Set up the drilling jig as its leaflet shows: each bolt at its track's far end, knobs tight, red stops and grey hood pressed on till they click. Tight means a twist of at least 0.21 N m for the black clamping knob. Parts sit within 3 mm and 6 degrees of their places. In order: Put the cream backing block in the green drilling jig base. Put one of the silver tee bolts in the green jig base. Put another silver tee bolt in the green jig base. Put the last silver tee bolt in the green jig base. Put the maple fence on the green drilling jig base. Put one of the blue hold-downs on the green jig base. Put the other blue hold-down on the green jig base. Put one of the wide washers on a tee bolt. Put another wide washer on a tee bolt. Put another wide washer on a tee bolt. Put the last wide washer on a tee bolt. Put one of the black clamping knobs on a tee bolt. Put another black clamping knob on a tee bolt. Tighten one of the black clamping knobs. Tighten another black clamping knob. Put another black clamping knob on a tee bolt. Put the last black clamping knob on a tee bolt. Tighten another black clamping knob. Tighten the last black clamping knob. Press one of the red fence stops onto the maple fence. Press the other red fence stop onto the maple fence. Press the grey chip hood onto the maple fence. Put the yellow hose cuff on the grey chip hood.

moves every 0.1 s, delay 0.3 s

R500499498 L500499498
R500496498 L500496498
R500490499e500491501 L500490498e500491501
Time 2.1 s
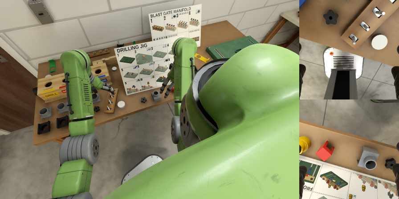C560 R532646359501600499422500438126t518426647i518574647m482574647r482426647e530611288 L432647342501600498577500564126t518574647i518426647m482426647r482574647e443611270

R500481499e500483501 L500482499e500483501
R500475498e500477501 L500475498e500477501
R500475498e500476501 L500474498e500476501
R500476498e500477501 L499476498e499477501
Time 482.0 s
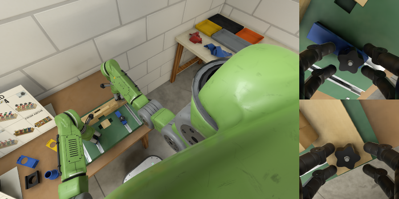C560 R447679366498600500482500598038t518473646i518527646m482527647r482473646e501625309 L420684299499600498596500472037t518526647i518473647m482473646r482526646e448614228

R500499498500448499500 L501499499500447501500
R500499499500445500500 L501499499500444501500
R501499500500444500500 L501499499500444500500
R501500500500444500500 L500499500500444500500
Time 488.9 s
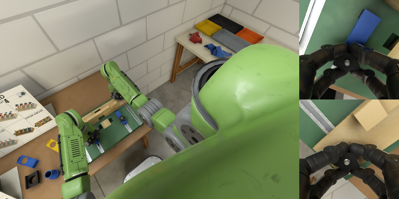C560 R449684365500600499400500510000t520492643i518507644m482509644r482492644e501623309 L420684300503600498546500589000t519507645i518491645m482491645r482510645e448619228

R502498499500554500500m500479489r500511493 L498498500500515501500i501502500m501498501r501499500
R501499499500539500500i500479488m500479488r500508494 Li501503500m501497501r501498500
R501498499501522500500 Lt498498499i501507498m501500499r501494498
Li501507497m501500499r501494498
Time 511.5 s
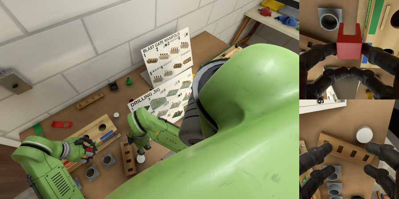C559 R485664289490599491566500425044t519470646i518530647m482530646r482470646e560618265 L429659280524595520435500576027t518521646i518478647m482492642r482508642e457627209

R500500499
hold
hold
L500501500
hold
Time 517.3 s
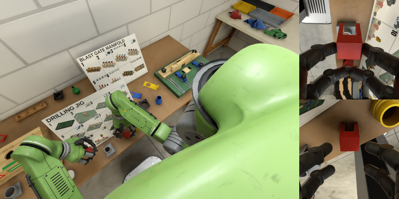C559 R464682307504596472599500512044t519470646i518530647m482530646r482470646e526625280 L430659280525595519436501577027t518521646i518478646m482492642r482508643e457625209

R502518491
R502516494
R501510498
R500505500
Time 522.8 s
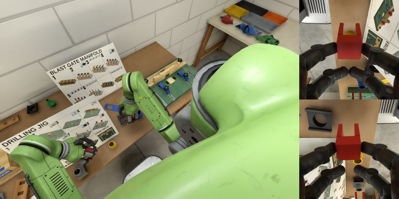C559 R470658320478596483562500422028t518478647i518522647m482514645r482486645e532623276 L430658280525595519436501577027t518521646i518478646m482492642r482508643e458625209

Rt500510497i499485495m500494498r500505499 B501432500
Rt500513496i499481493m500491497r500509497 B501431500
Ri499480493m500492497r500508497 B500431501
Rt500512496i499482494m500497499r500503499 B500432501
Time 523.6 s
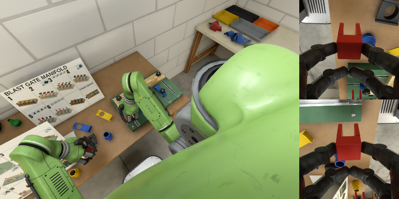C560 R470658320478596483562500422027t518479647i518521647m482507642r482493642e528623273 L430658280525595519436501577027t518521646i518478646m482492642r482508643e454625206

Ri499492498r500496501 Lt500490497 B501438500
Rt500508497i499489496m500499499r500501499 Lt500489496r500499499 B500442500
Ri498488496m500497499 Li500514496m500501500 B500445500
Rt500509497i498487496m500496499r500503499 B500448500
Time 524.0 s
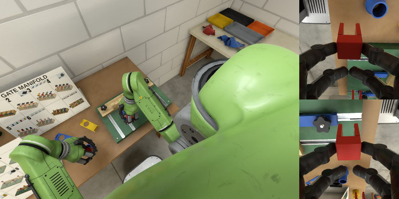C560 R470658320478596482562500422028t518478647i518522647m482514645r482487645e531623275 L430658280525595519436501577027t518521646i518478646m482492642r482508643e457625208

Rt500511497i498484495m500494498r500506498 Lt500489496i500516495m500502499r500498499 B501452500
Rt500513496i498481493m500492497r500508497 B501456500
Ri498482494m500495498r500506498 B500461500
Rt500510497i498485495m500501500r500500501 Lm500501500r500499500 B500465500
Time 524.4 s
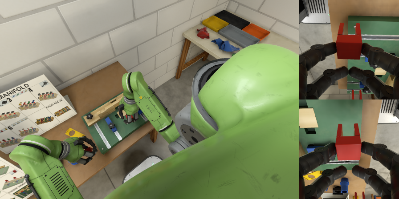C560 R469658320478596483562500422027t518478647i518521647m482510644r482490643e531623276 L429658280525595519436501577027t518521646i518478647m482492642r482507642e457625209

Rt500508497i498488496m500504501r500496501 B500471500
Rt500506498i498490497m500506502r500494502 B501476500
Rt500505499i498492498m500506502r500494502 B500482500
Rt500507498i498490497m500503501r500498501 B500487500
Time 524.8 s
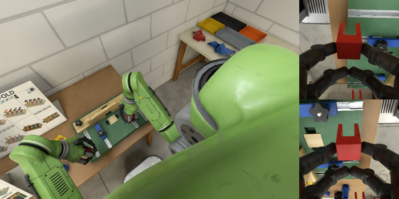C560 R469659320478596482562500422027t518478647i518521647m482508643r482492643e530623275 L429658280524595519436501577027t518521646i518478647m482493642r482507642e457625208

Rt500510497i498486496m500496499r500504499 Lt500490497i500515495m500499500r500499500 B500492500
Ri498486495m500495498r500505498 Li500514495r500501500
Ri498486495
Rt500509497i498488496m500501500r500499500 Li500514496
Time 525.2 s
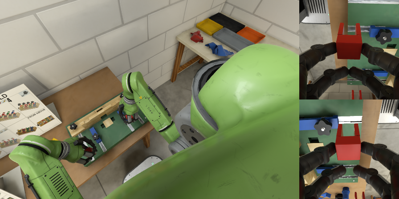C560 R469658320478596482562500422027t518478647i518521647m482512644r482489644e531623275 L429658280525595519436501577027t518521646i518478647m482493642r482507642e457625208

Rt500508498i498490497m500503501r500497501 Lm500501500r500499500
Rt500507498i498490497r500496501 Lt500489496i500515495
Ri498490497m500502501
Rt500508497i498489496r500499500
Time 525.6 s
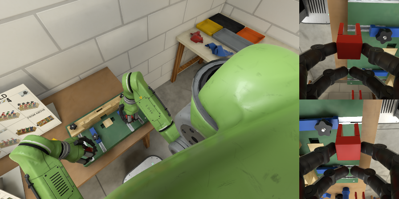C559 R470658320478596483562500422027t518478647i518521647m482510643r482491643e531623276 L430658280525595519436501577027t518521646i518478647m482492642r482508642e458625209

Rt500510497i498487496m500498499r500503499 Lt500491497i500514495m500499500r500501500
Ri498486496m500497499r500504499
Rt500511496i498484494m500495498r500505498 Li500513496
R500499500i498485495m500497499r500503499 L500499500t500490497i500514496
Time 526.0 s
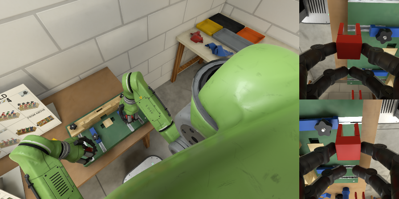C560 R470658320478596483562500422027t518478647i518521647m482511644r482489644e531623276 L430658280525595519436501577027t518521646i518478647m482492642r482507642e457625209

R493499507499500501500t500510497i498486496m500500501r500499500 L494499511501500499500t500489496i500516495m500502499r500498499
R483498516498500503500t500508497i498488496m500502501r500498501 L487498526502500498500e484498523
R472498528497500504500t500508498i497488497m500503501r500497502 L480498541503500496500e475498536
R463497537496500505500t500507498i497489497m500503501r500497502 L476498552503500495500
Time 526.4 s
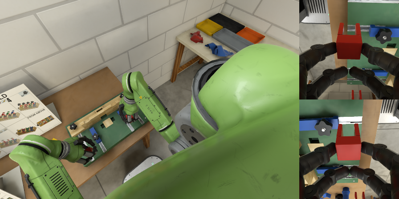C559 R469658321478596482562500422027t518478647i518521647m482508642r482493642e531623276 L429658281525595519436501577027t518521646i518478647m482491642r482508642e457625209

R460496540496500506500i497489497 L473499558504499495500
R461494540496501506500i497490497m500502500r500498500 L472498559504499495500
R466495535497501506500t500507498i497491497m500502500r500498500 L474498553505499496500
R472497529498501505500i497491497 L479497546505499497500
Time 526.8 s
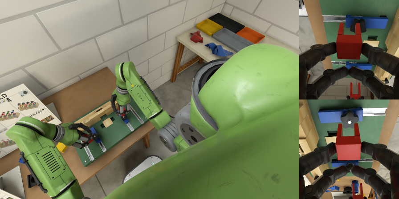C559 R456657333473593477563499422027t518478647i518521647m482511644r482490644e521623288 L421657299531593522437502577027t518521646i518478647m482492642r482507642e447624223

R482502518499500504500t500508498i497488497m500499500r500501500 L486502531504499498500
R492507508t500510497i497485495m500495499r500505498 L493507517
R498507501500501502500t501511496i497484494m500494498r500506498 L497507506
R500503499t501510497i497486495m500497499r500503499
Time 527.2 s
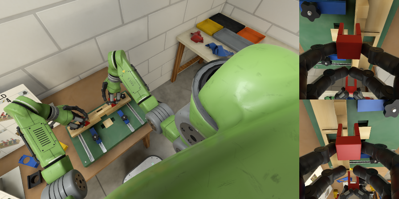C560 R442657346466590472563499422027t518478647i518522647m482513644r482488644e509621304 L411657321537589527436503577027t518521646i518478647m482492642r482507642e433623243

R501501500t500508497i497488496m500502500r500498500 L500500500501500500500
R501500500t500507498i497490497m500504502r500496502
Rt500506498i497491497m500505502r500495502
Rt500508498i497490497m500502501r500498501
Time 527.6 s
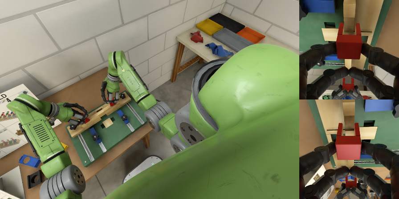C560 R441659347465589472562500422027t519478647i518521647m482508643r482492643e508622305 L409659323537589528436502577027t518521646i518478647m482492642r482507642e432623245

Ri497489497
Ri497488496m500498499r500502499
R501498498i497489496m500499499r500501499
R501497498i497489497 L501498498
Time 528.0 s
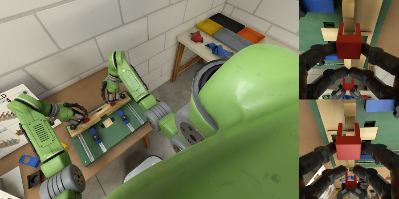C560 R441659348465589472562500422027t519478647i518521647m482512644r482488644e508622305 L409660324537588528436502577027t518521646i518478647m482492642r482507642e432623245

R501496499i497490497m500501500r500499500 L501498498
Ri497489497
R501499499i497488496m500499500r500501500
Rt500509497i497488496
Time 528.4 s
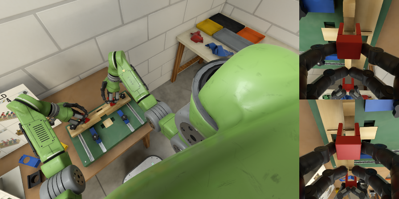C560 R441658348464589472562500422027t519478647i518521647m482511644r482489644e508622305 L409659323537588528436502577027t518521646i518478647m482492642r482507642e432623245

Ri497487496m500498500r500502500
R501501498i498487496 L502500499
R502503497500499501500t500508497i498488496m500501500r500499500 L502502499
R502504497t500507498i498490497 L502504498
R502505498500499502500t500506498i498491497m500503501r500497501 L502504498
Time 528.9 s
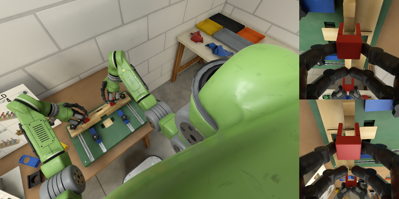C560 R441658347464589472562500422027t519478647i518521647m482510644r482490644e508622305 L409659323537588528436502577027t518521646i518478647m482492642r482507642e432623245

R502505499t500507498i498490497m500501501r500499501 L501504499
R502504499t500509497i498487496m500498499r500502499 L501503500
R501504499t500510497i498486496m500496499r500503499 L501503500
R501504499i498487496m500497499 L501505499
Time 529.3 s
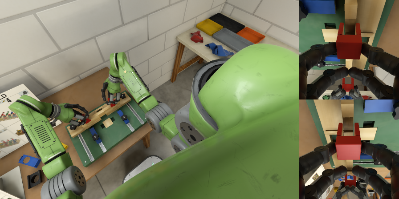C560 R441661347463588471563501422027t519478647i518521647m482512644r482488644e509623304 L410661323537588528436502577027t518521646i518478647m482492642r482507642e432624244

R500504499t500509497i498487496m500499500r500501500 L500508499
R500505498t500508497i498488496m500502500r500499500 L500510500
R500507498t500507498i498490497m500503501r500497501 L501510500
R500510499i498490497m500503501 L501511500
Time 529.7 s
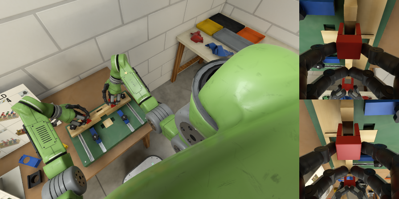C560 R442663347463588471563501422027t519478647i518521647m482509643r482491643e510624304 L410664323537588528436502577027t518521646i518478647m482492642r482507642e432625244

R500511499t500509497i498488496m500499500r500501500 L501510499
R500510498t500510497i498486496m500497499r500503499 L501506499500500501500
R501508498i498486496 L501503498
R501506499i498487496 L500501497
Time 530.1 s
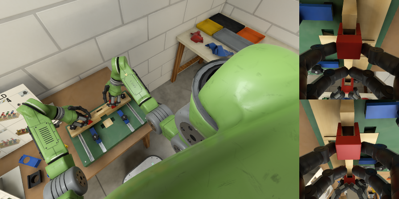C560 R441667347463588471563501422027t519478647i518521647m482511644r482489644e510625303 L410669324537588528436502577027t518521646i518478647m482492642r482507642e433626244

R502504500t500509497i498488496m500501500r500499500 L499500497
R503502500i498489497 L498499497
R503500500t500508498i498490497m500503501r500497501 L499499498498500502500
R503500500i498490497 L501500499497500504500
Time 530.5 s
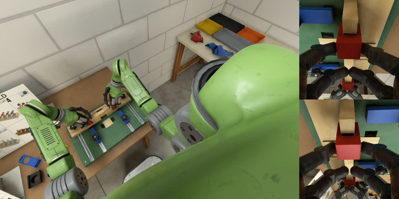C560 R441670347463588471563501422027t519478647i518521647m482509643r482491643e510626303 L410670323536589528436502577027t518521646i518478647m482492642r482507642e433627243

R502500500501500498500t500509497i498488496m500501500r500499500 L502501500496500505500
R501500499503500496500i498488496m500499499r500501499 L501501500496500506500
R500500498505500494500i498488496 L501501500496500506500
R499501498505500494500t500511496i498486495m500498499r500503499 L502501500496500505500
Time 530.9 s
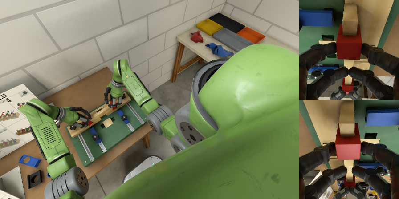C560 R442670347464589472563501423027t519478647i518521647m482511644r482489644e510626303 L410670323532591525436502577027t518521646i518478647m482492642r482507642e434626244

R499501498504500494500t500512496i498484495m500496499r500504499 L502502500497500504500
R499501498504500495500t500513495i498483493m500495498r500505498 L501503500498500502500
R500502498503500496500t500513496i498483494 L501503500
R500503498t500512497i498484495m500499500r500501500 L501503499
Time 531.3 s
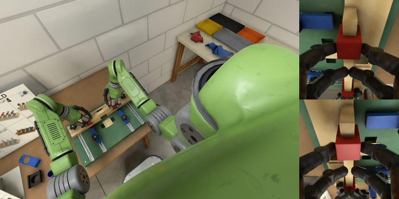C560 R442671347471593477563501423027t519478647i518521647m482509643r482492643e509625302 L410671323526595520436502577027t518521646i518478647m482492642r482507642e435626246

R501504498t500511497i498485496m500500501r500500501 L501503499
R501504499t500510497i498487496m500501501r500499501 L501503499i500517494m500502500
R501505499t500509497i498489497m500503501r500497501 Li500518494r500498500
Rt500507498i498492498m500505502r500495502
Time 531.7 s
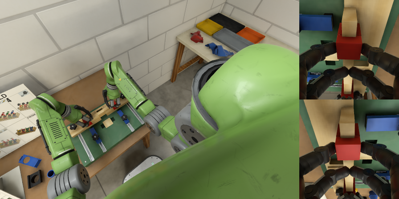C560 R441672347474595480563501423027t519478647i518521647m482507642r482493642e508625302 L410672324525595519436502577027t518521646i518478647m482492642r482507642e435626246

Rt500506498i498494498m500506502r500494502 Li500517494
Rt500507498i498493498m500503501r500497501 Lt500490497m500501499r500499499
Rt500509497i498490497m500499499r500501499 Lt500491497i500515495m500500499r500500499
R501501498t500514496i498484495m500492497r500508497 L500500499m500499500r500501500
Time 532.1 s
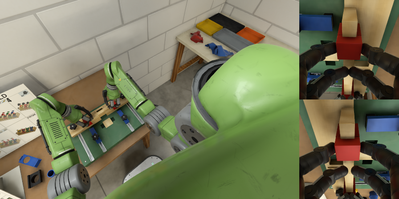C559 R441672347474595480563501423027t518477647i518520647m482512644r482488644e507625302 L410672324525595519436502577026t518521646i518478646m482493642r482507642e434626247

R501498498t500516495i498480493m500488495r500511495 L500497498
R501496498t500518494i498479492m500489495r500510495 L500496498t500489496i500518494m500502499r500498499
Rt500516495i498481493m500495498r500505498 L500496499t500488496i500519493m500504498r500496498
R501497498t500513496i498484495m500499500r500501500 Lr500497499
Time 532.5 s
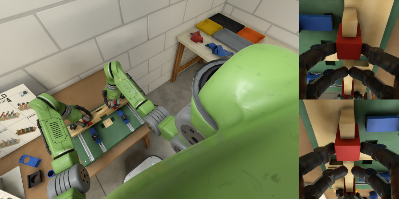C560 R441672347474595480563501423026t518477647i518520646m482507642r482493642e508625302 L410672324525595519436502577027t518521646i518478646m482492642r482508642e435626246

Rt500511497i498486496m500502501r500499501 Lm500503499
Rt500510497i498489496m500504501r500497501
Rt500505498i499495498m500501500r500499500 Lt500494498i500509497m500501500r500499500
Rt500501500i500500499m500498500r500501500 Lt500499500i500500501m500500499r500500499
Rt500499500i500501500m500499500r500501500 Lt500501500i500499500m500499500r500501500
